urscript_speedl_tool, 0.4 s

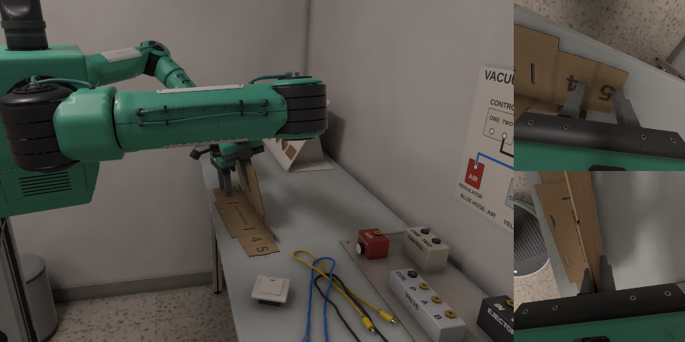R -22 420 1017, 19 98 7, 93 -20 31, 3. L -101 525 1192, 8 100 4, -42 0 91, 43. Base. Camera 541, 0 36 93, 100 -1 0

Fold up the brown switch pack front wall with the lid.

speedl(in_tool([0.000, -0.099, 0.039, -0.68, 0.01, 0.02]), a=5) # right
rq_move(254) # right
speedl(in_tool([0.001, -0.001, -0.001, 0.00, 0.00, 0.00]), a=5) # left
rq_move(155) # left
set_base([0.000, 0.000, 0.000])
